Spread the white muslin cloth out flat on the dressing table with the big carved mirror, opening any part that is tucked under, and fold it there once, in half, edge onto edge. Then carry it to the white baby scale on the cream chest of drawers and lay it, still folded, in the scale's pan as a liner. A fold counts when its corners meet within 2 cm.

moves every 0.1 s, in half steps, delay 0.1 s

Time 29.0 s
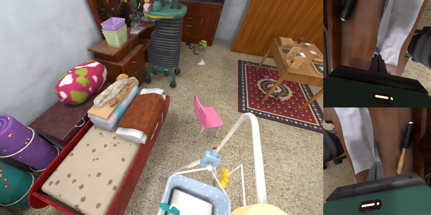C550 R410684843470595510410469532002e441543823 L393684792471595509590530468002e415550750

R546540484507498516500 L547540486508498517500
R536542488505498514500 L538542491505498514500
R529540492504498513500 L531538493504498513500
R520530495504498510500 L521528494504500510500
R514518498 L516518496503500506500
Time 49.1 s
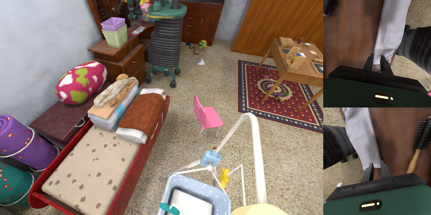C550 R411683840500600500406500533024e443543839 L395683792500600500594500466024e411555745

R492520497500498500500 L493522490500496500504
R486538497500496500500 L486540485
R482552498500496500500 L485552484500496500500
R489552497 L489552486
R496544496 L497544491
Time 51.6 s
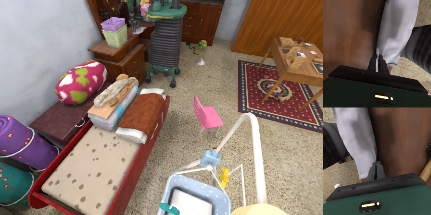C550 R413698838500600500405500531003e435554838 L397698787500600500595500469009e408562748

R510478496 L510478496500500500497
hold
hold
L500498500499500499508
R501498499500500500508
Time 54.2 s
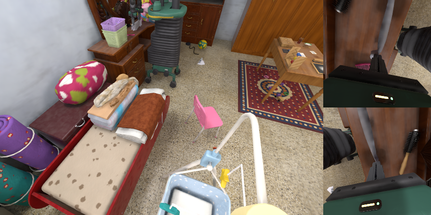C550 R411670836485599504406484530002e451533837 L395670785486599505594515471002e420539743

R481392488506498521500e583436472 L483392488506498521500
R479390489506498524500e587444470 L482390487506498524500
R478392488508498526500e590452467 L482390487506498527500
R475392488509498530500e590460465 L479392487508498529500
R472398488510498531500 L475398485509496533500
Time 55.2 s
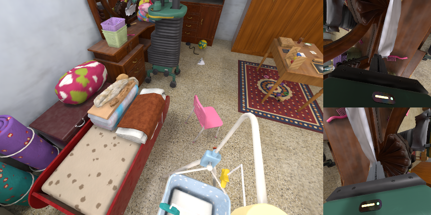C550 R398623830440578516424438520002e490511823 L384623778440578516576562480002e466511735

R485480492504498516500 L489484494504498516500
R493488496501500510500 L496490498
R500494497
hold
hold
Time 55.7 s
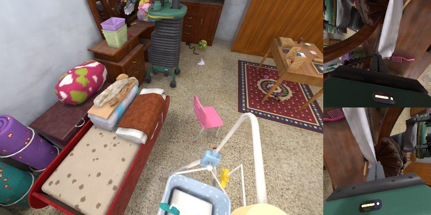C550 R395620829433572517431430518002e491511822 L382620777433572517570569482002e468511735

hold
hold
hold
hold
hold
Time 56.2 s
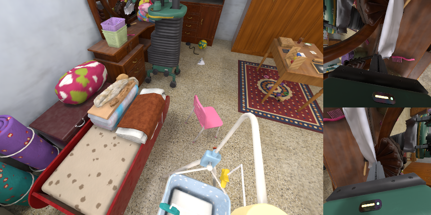C550 R395620829433572517431430518002e491511822 L382620777433572517570569482002e468511735

hold
hold
hold
hold
hold
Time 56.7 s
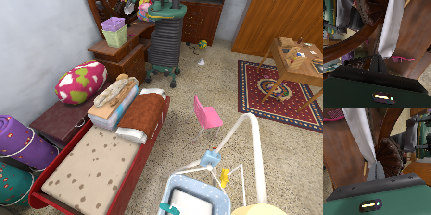C550 R395620829433572517431430518002e491511822 L382620777433572517570569482002e468511735

hold
B499500501
B494502505
B486504511
B479507517
B472509523
B465511529
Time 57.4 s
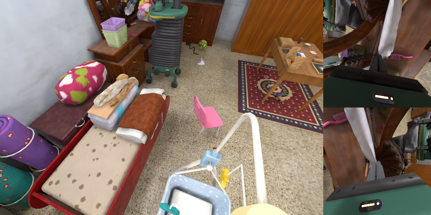C550 R398621823432572515430431516002e495511819 L386621771433573515571569484002e474511731

L504496493501500501500 B458513535
B453515539
B448516543
B443517547
B438518550
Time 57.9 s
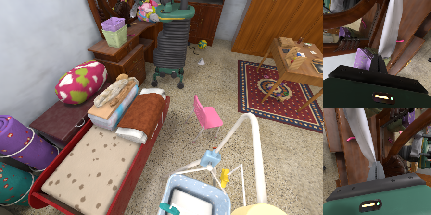C550 R414620795431572506428431506002e510511804 L410620741431572506572569494002e502511714

B436519553
B434519554
B433520555
B432520556
B433520555
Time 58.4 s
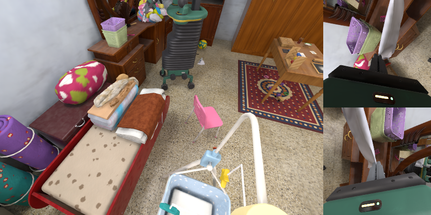C550 R444620758431572492429430492002e536511787 L451620705431572492572569509002e546511697

B434519554
B437518552
B440518549
B444517546
B448516543
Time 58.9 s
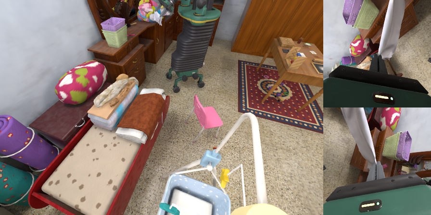C550 R482620728434572478432430477002e565511775 L499620678434572478568569523002e593511689

B454514538
B460512533
B466511528
B473509522
B480506516
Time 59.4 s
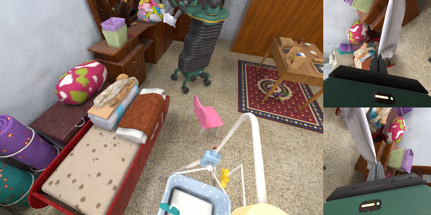C550 R511620713438572469436430468002e586511771 L535620665438572469564569532002e626511689

B488504510
B496502505
B501503505
B504508509
B506515516
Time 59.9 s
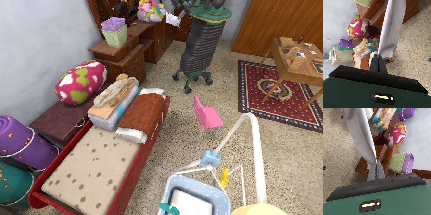C550 R518620709439572466437430466002e592511770 L544620662439572467563569535002e635511690

B508521524
B510526532
B512532539
B514537545
B516542550
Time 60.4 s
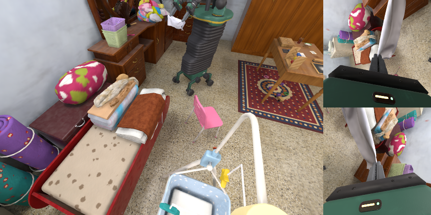C550 R524620684443572460441430459002e591511751 L554620640443572460559569541002e643511677

B517547556
B518551561
B520555566
B521559570
B521562573
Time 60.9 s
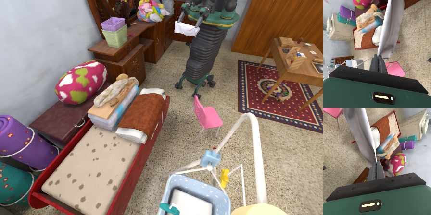C550 R545620633453572449451430447002e596511714 L585620597453572449549569553002e663511652

B521564576
B522566579
B523567580
B523568581
B523569581
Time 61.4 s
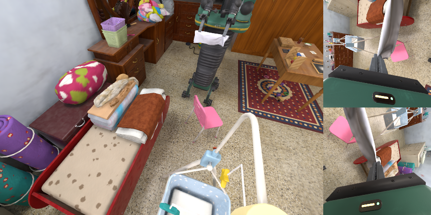C550 R591620574470572437469431435002e616511667 L639620551470572438531569565002e698511628

B523568581
B522567580
B522566578
B522564575
B521560572
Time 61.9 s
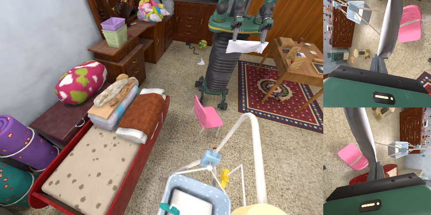C550 R655620530490572431490431429002e651511627 L708620523490572432510569572002e741511614

B520557569
B519554565
B517550560
B516546555
B515541549
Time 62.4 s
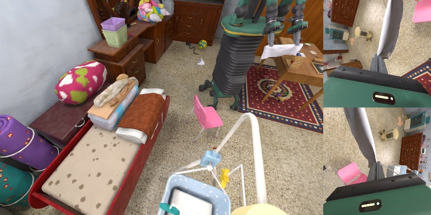C550 R717620510508572431509431429002e688511602 L770620517508572431491569572002e778511613

B514536542
B511530536
B509525530
B508519523
B505512515
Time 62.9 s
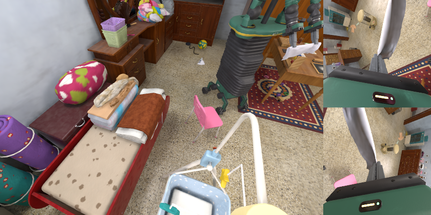C550 R756620507519572433519430431002e713511592 L807620522519572433480569569002e800511617

B502506508
hold
hold
hold
hold
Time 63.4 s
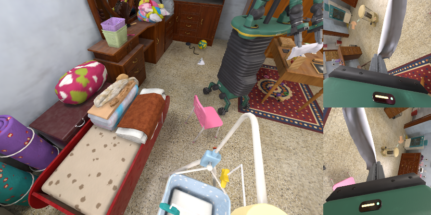C550 R763620507521572434521430432002e718511591 L813620523521572434478569569002e805511618

hold
hold
hold
hold
hold
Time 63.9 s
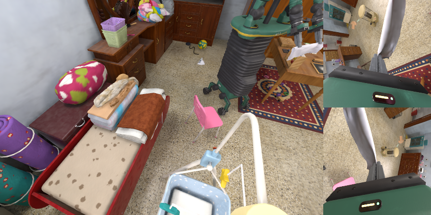C550 R763620507521572434521430432002e718511591 L814620523521572434478569569002e805511618

hold
B503500499
B508500497
B513501494
B519501491
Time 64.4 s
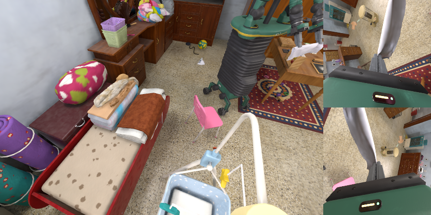C550 R763619506521571433521430432002e719511589 L813619522521572434479570569002e805511616

B525501489
B530501487
B535501485
B540501482
B545502480
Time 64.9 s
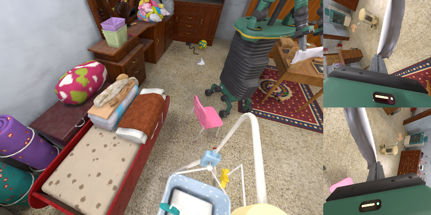C550 R762620491518572433518430431002e722511577 L813619505518572433482569570002e809511600

B549502479
B553502477
B557502476
B561501473
B564501472
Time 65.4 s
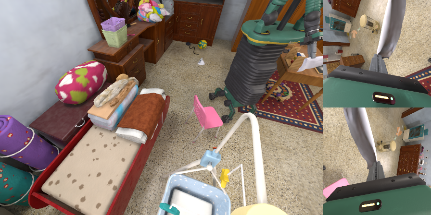C550 R760620464512572431512430429002e725511554 L812620473512572432487569571002e815511569

B566501471
B568502469
B570502469
B572502469
B573502468
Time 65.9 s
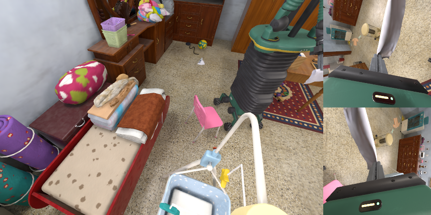C550 R749620428505572431504431428002e727511523 L802620432504572431496569572002e818511528

B573502468
B573501468
L499500501 B573501468
B572501468
B570501469
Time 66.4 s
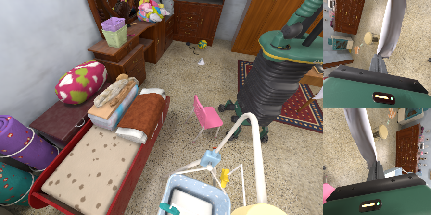C550 R738620392496572431495430428002e726511488 L791620388495572431505569572002e816511482

B569501470
B567502470
B564502471
B561501473
B559501475
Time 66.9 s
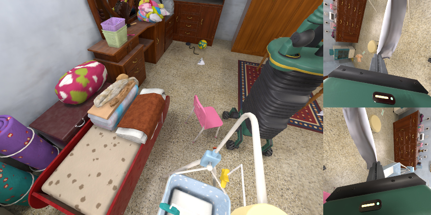C550 R722620359487572432487430429002e721511455 L774620350487572432513569571002e810511438

B555501476
B550501478
B546502480
B542502481
B537501483
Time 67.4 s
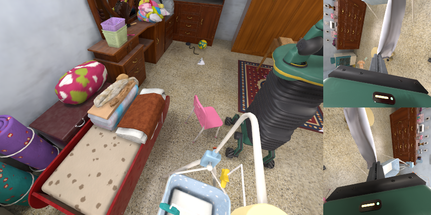C550 R706620335482572433481430431002e714511431 L757620321481572433519569570002e801511406

B532501486
B527501489
B521501491
B516501493
B510501495
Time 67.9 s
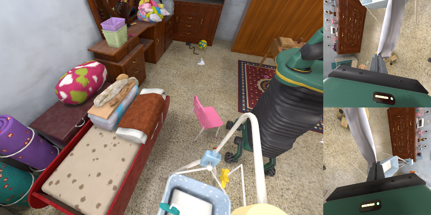C550 R696620321478572434477431432002e709511417 L747620305478572434523569569002e795511388

B504500498
hold
hold
hold
hold
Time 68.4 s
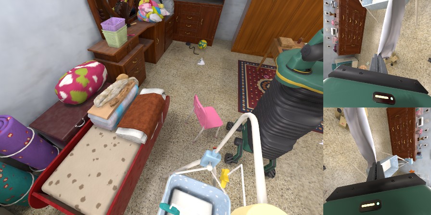C550 R695620320478572434477430432002e708511415 L745620303477572434523569568002e794511385

hold
hold
hold
hold
hold
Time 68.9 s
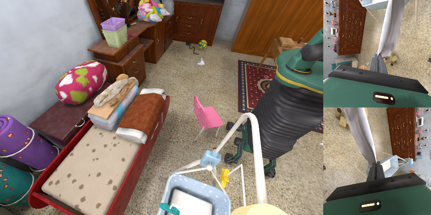C550 R694620320478572434477430432002e708511415 L745620303477572435523569568002e794511385

hold
hold
B501500500
B505500500
B509500500
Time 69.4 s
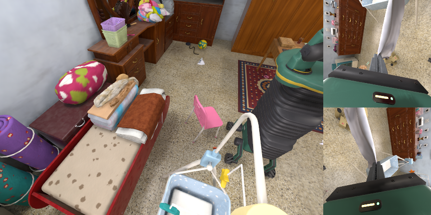C550 R694620320478572434477430432002e708511415 L745620303477572434523569568002e794511385

B512500500
B515501500
B520501500
B524500499
B527500499
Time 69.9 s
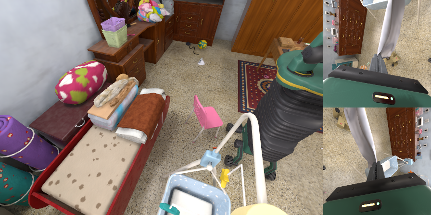C550 R692620313478572434477430432002e706511408 L743620296477572434523569568002e792511378

B530501500
B533501500
B537501499
B541501499
B544501500
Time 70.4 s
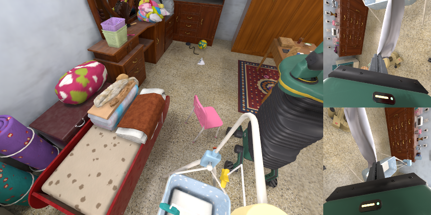C550 R687620297477572434476430432002e700511391 L737620279477572434524569568002e786511361

B546501500
B549501499
B552501499
B555501499
B558501499
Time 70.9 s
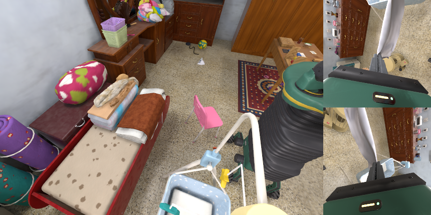C550 R678620272477572434476430432002e692511366 L729620254477572435524569568002e778511336

B560501499
B562502499
B564502499
B566501500
B568501500
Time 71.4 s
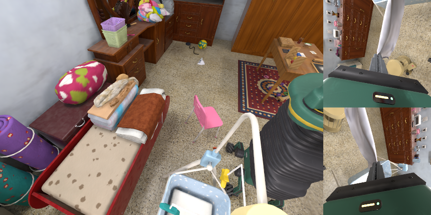C550 R667620240477572434476430432002e682511335 L718620222477572435524569568002e767511304

B569502499
B570502499
B572501499
B573501499
B574502499
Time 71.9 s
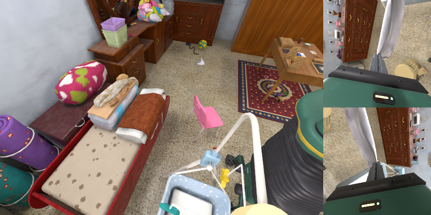C550 R655620203477572434476430432002e670511298 L705620186477572435524569568002e755511267

B574502499
B575502499
B575501499
B575501499
B575502499
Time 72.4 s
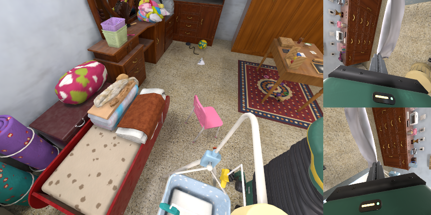C550 R642620165477572434476430432002e656511260 L692620147476572435524569568002e742511228

B575502499
B574502499
B573502499
B573501499
B572501499
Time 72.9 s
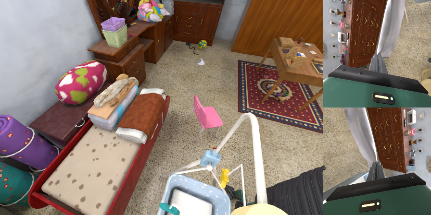C550 R628620126476572435475430433002e643511221 L678620108476572435525569568002e728511189

B570501499
B569502499
B567502499
B565501499
B564501499
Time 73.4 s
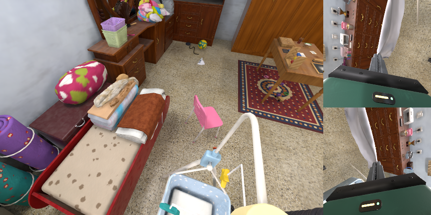C550 R615620089476572435475430433002e631511184 L665620071476572435525569568002e716511152

B562502499
B559502499
B557501499
B554501499
B551501500
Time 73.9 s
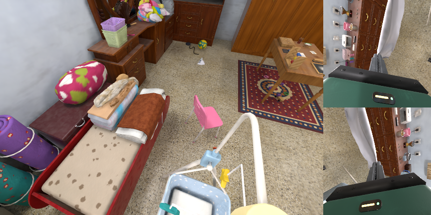C550 R603620058476572435475430433002e619511153 L653620039476572435525569568002e704511121

B549501500
B546501499
B543501499
B540501500
B536501500
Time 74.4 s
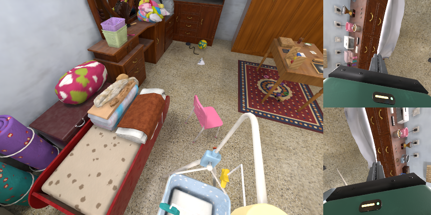C550 R594620033476572435475430433002e611511128 L644620014476572435525569568002e696511096

B532501499
B529500499
B526500500
B523500500
B519501500
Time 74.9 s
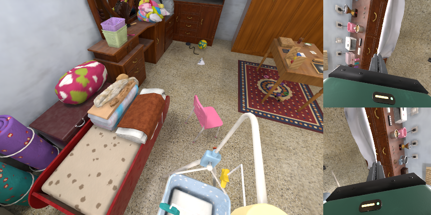C550 R588620017476572435475430433002e605511112 L638620000475572435525569568002e690511079

B515501500
B511500500
B507500500
B504500500
hold
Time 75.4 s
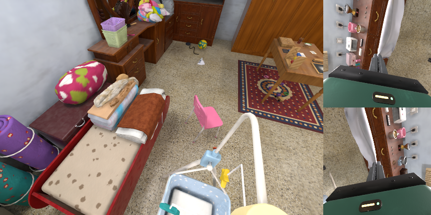C550 R586620009476572435475431433002e602511104 L636620000475572435525569568002e687511072

hold
hold
B502502496
B507509484
B513517469
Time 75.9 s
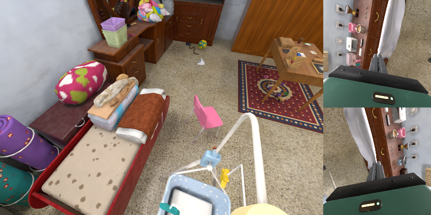C550 R585620009475572435474430433002e602511104 L635620000475572435526569567002e687511071

B520525456
B526531444
B530536436
B531537431
B532537430
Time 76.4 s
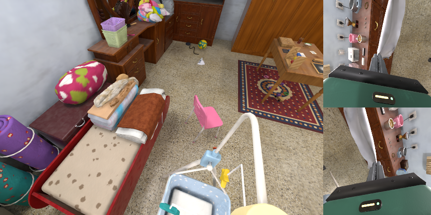C550 R576620007464572440463430439002e610511096 L622620000464572441537569562002e687511049

B531535433
B528532440
B523527450
B517521462
B510513477
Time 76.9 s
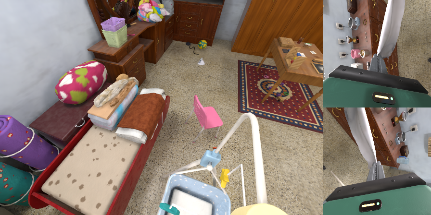C550 R564620005451572451449431449002e617511086 L601621000451572451551569551002e681511021

B504505491
B504502495
B509504491
B516507484
B522510477
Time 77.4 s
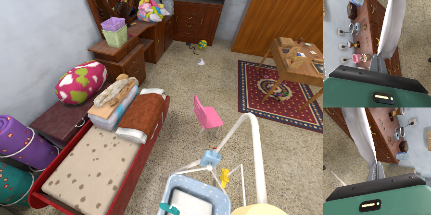C550 R560619007448571453447430453002e618511083 L595620000448572453554570548002e678511014

B528514470
B534516464
B540517458
B545519453
B549521449
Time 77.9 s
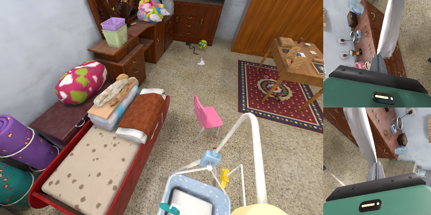C550 R545620003443572460441430459002e612511072 L576620000443572460559569541002e663511000

B553522445
B557523441
B560525437
B563526435
B564526433
